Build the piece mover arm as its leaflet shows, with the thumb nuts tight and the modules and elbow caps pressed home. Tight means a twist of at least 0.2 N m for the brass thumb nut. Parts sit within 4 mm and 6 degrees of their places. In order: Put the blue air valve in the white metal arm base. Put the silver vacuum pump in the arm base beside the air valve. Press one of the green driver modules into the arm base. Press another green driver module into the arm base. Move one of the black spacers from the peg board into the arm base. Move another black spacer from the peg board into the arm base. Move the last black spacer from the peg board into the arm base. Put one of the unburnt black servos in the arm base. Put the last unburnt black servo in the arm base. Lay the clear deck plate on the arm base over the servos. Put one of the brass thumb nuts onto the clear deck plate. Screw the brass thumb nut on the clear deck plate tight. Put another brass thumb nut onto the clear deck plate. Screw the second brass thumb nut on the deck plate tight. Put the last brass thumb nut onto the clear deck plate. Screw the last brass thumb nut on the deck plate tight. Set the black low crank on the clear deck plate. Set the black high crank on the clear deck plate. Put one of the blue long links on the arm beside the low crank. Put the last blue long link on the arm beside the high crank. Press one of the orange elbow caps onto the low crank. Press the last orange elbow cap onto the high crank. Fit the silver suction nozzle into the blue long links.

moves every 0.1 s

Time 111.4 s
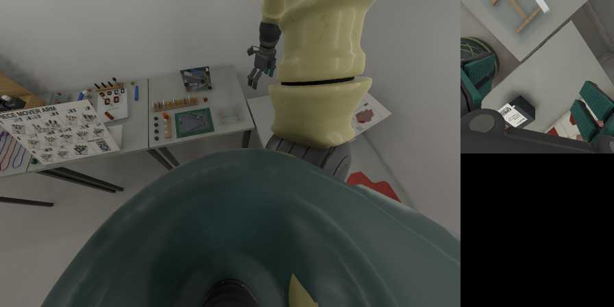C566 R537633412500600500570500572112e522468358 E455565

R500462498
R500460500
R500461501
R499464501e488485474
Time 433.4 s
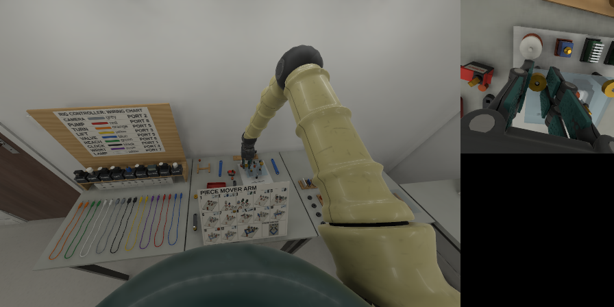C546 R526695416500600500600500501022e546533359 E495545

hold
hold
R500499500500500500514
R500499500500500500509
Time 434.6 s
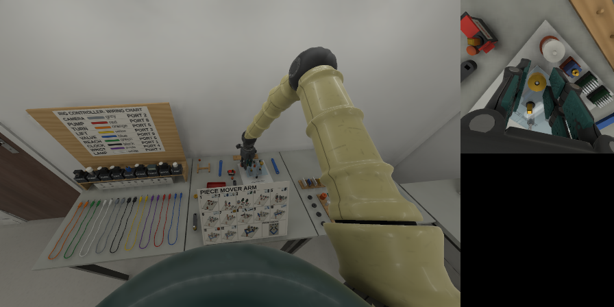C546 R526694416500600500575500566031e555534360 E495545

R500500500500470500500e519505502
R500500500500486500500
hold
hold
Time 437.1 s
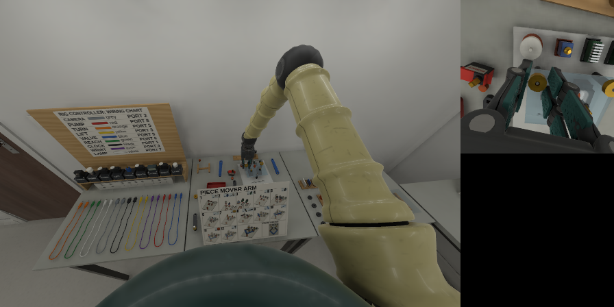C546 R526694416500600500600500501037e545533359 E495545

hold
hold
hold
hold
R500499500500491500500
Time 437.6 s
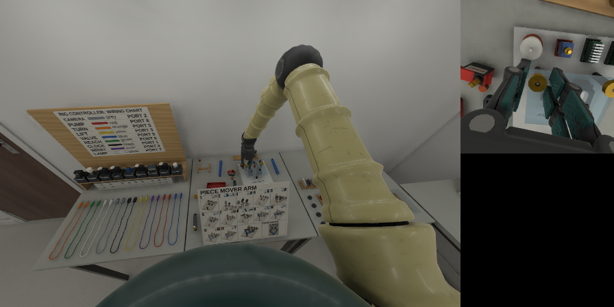C546 R526694416500600500600500501031e545533359 E495545

R500499500500474500500
R501500499500464500500e523504502
R501500500500461500500
R501500500500460500500
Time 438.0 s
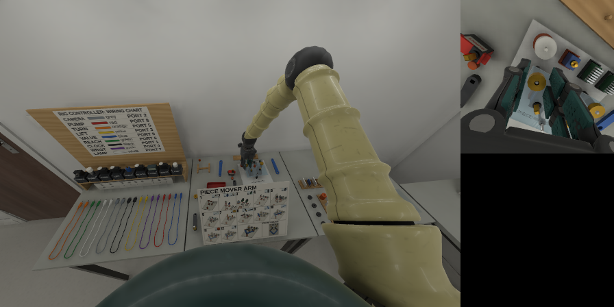C546 R526694416500600500588500548031e553533360 E495545

R499499500500461500500
R499500499500471500500
R499500500500487500500
R500500500500497500500
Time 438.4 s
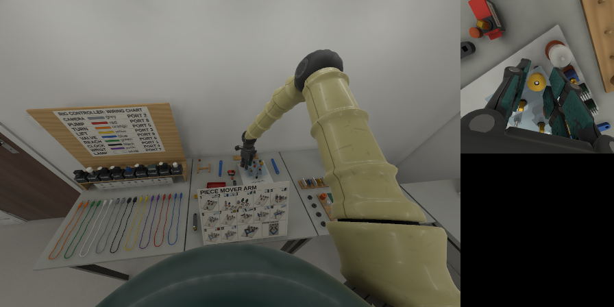C546 R526694416500600500561500579031e560535360 E495545

hold
R500500500500500500486
hold
hold
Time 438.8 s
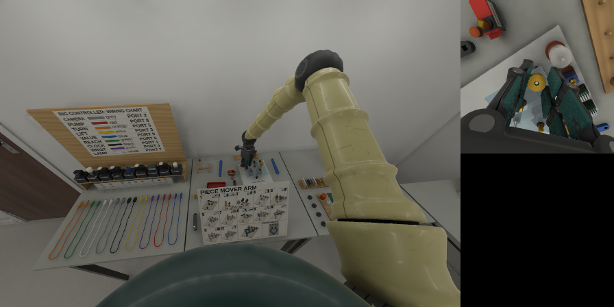C546 R526694416500600500560500580023e560535360 E495545

R500500500
hold
R500500500500500500492
hold
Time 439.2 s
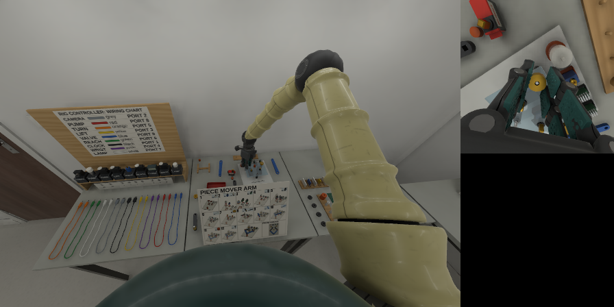C546 R526694416500600500560500580022e560535360 E495545

hold
R500500500500517500500
R500500500500534500500
R499500500500540500500
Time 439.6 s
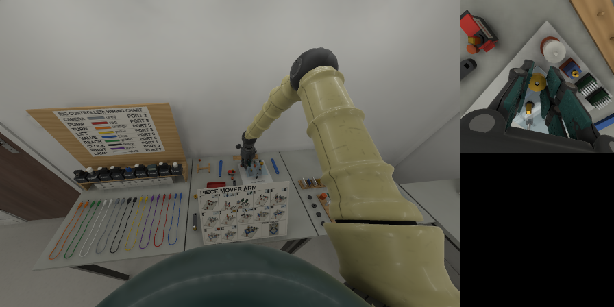C546 R526694416500600500583500556022e556534360 E495545

R499499500500540500500
R500499500500539500500
R500499500500536500500e483497499
R500499500500522500500
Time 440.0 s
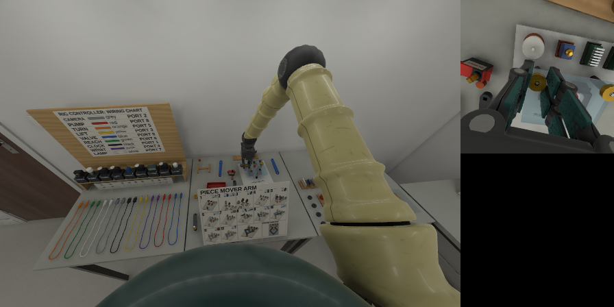C546 R526695416500600500600500504022e547533359 E495545

R499499500500507500500
hold
R499499500500500500500
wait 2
R499499500500500500514
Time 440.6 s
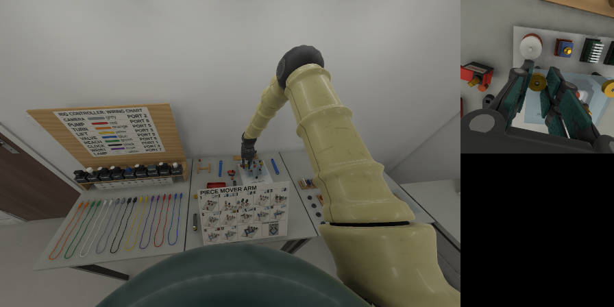C546 R526695416500600500600500501022e546533359 E495545

R499499500500500500509
R500499500
hold
R500500500500491500500
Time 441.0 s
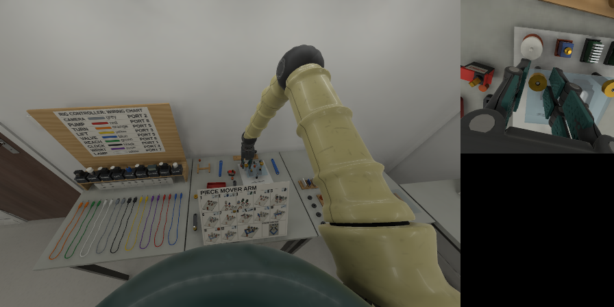C546 R526694416500600500600500501031e546533359 E495545

R500500499500475500500
R500500499500464500500
R500500499500461500500
R500500500500460500500
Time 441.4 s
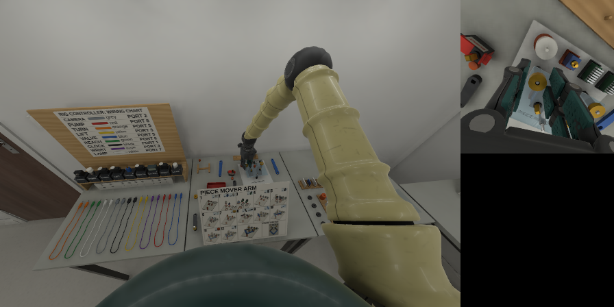C546 R526694416500600500588500547031e553534360 E495545

R500500500500461500500
R500500499500471500500
R500500499500486500500
hold
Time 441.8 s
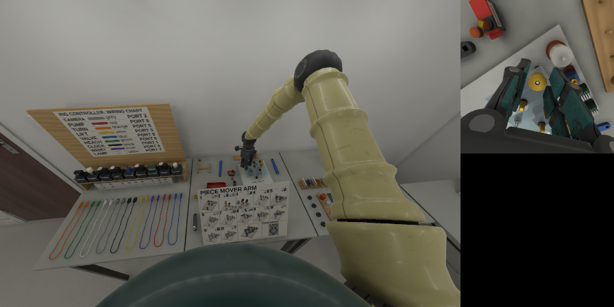C546 R526694416500600500561500579031e559535360 E495545

hold
R499500500500500500486
R500500500
hold
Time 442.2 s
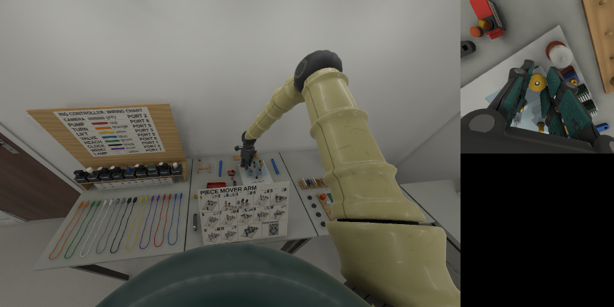C546 R526694416500600500560500580022e560535360 E495545

hold
hold
R500500499500500500493
R500500499500500500504
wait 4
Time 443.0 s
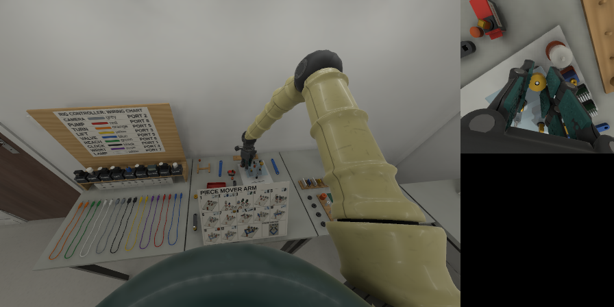C546 R526694416500600500560500580021e560535360 E495545

R500500500500517500500e494499499
R500499500500534500500
R500500499500539500500
R500500499500540500500
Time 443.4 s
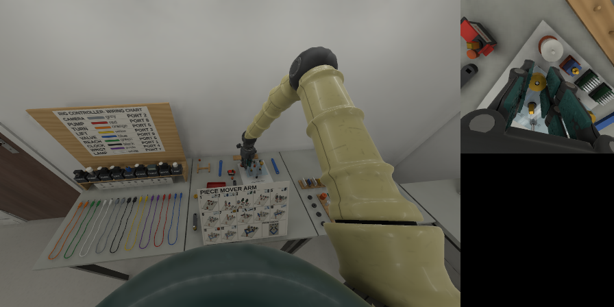C546 R526694416500600500587500550021e554533360 E495545

R500500500500539500500
R500500500499537500500
R500500500500523499500
hold
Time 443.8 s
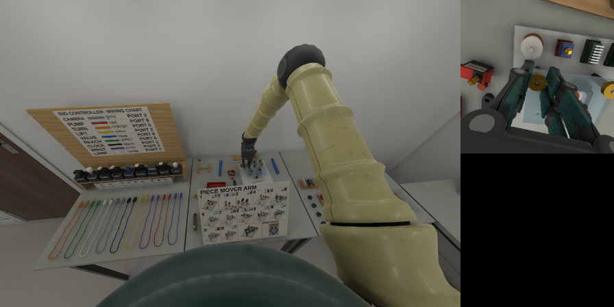C546 R526694416500600500600500502021e546532359 E495545

R500500500500501500500
hold
hold
R500500500500500500515
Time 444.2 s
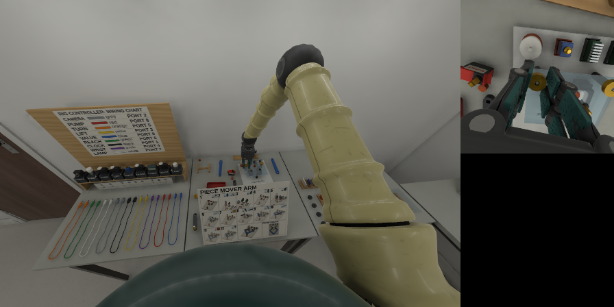C546 R526694416500600500600500501021e546532359 E495545

R500500500500500500509
hold
hold
hold
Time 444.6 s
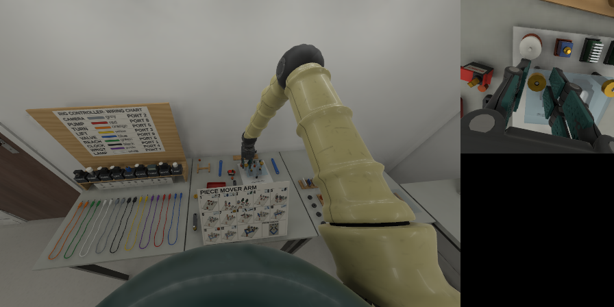C546 R526694416500600500600500501030e546532359 E495545

hold
R499499500500490500500
R499499499500474500500
R500500499500464500500
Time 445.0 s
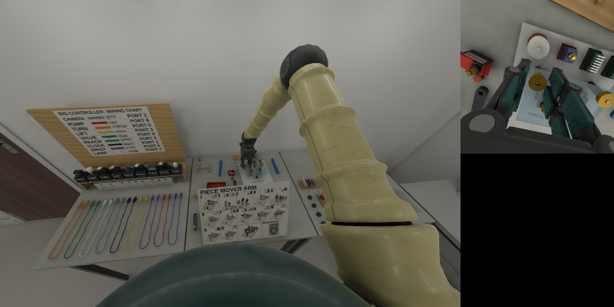C546 R526694416500600500596500527030e549532359 E495545

R500500500500462500500
R500500501500461500500e524506502
R500500500500461500500
R500500500500470500500
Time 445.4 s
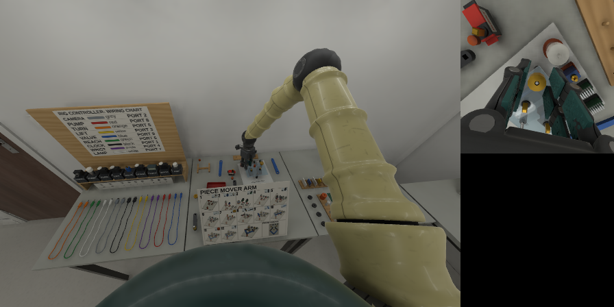C546 R526694416500600500566500576030e558534360 E495545

R500500500500486500500
hold
hold
R499499499500501500486
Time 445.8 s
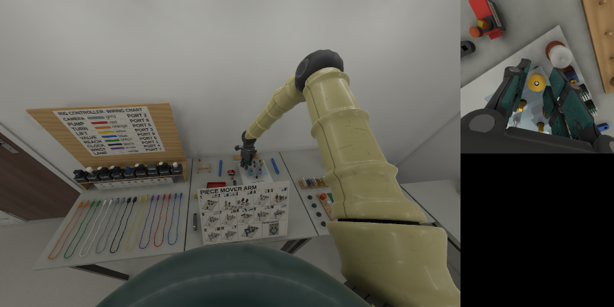C546 R526694416500600500560500580030e560535360 E495545

hold
R500500500
hold
R500500500500500500492
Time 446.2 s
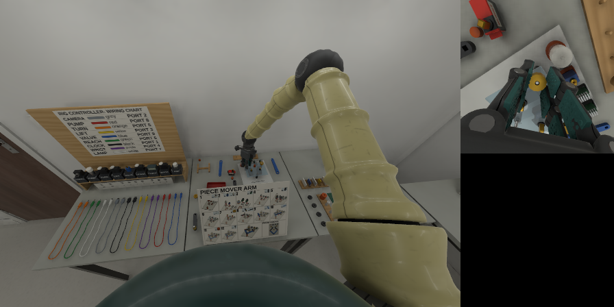C546 R526694416500600500561500580022e560535360 E495545

hold
R500500500500500500504
hold
hold
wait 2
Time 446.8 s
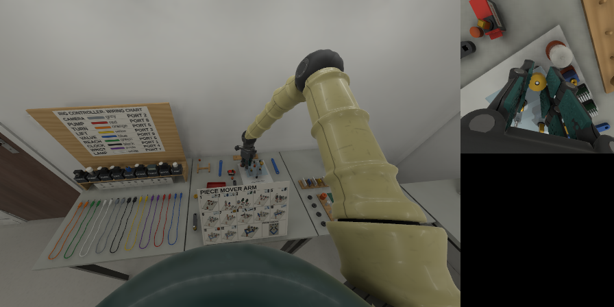C546 R526694416500600500561500580022e560535360 E495545

R500500500500517500500
R499500500500534500500
R499500500500539500500
R499500500500539500500
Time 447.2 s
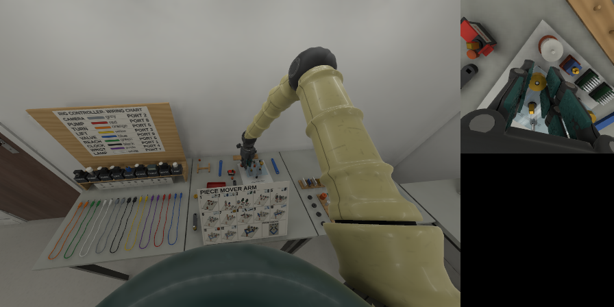C546 R526694416500600500587500549022e554533360 E495545

R499500500500539500500
R499500500500536500500e482497499
R499500500500523500500
hold
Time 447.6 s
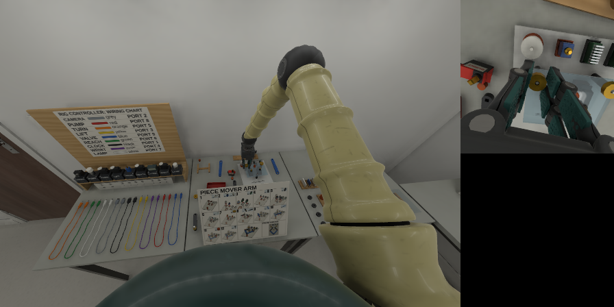C546 R526694416500600500600500502022e547533359 E495545

hold
R499500500500499500514
R499500500500499500509
hold
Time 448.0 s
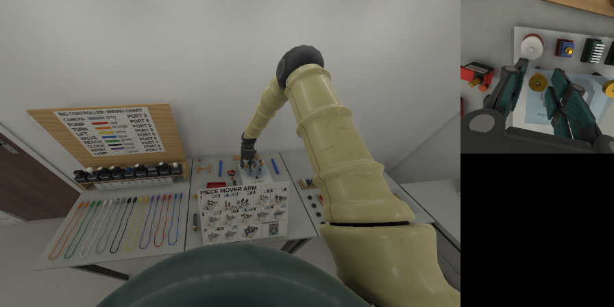C546 R526694416500600500600500501033e546533359 E495545

R500499500500500500500
R501499500500498500500
R501500499500483500500
R500500499500468500500
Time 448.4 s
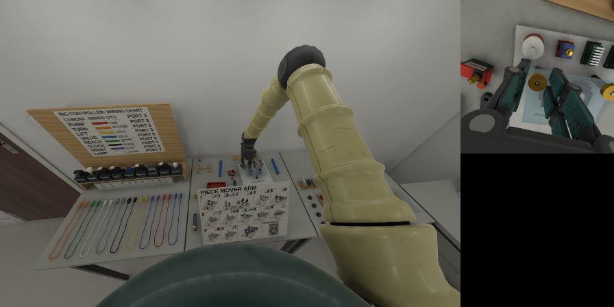C546 R526694416500600500599500513031e548533359 E495545

R500500500500462500500
R500500500500461500500
R499500500500461500500
R499500500500464500500e523506501
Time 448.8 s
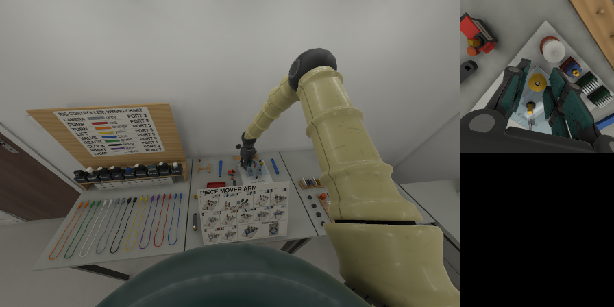C546 R526694416500600500575500566031e556535360 E495545

R500500500500477500500
hold
hold
R499499499500501500486
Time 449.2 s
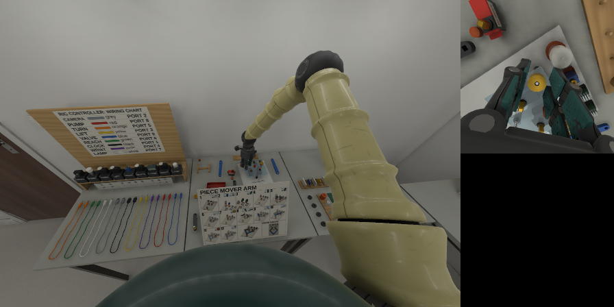C546 R526694416500600500560500580031e560536360 E495545

hold
R501500500500500500500
R500500500
hold
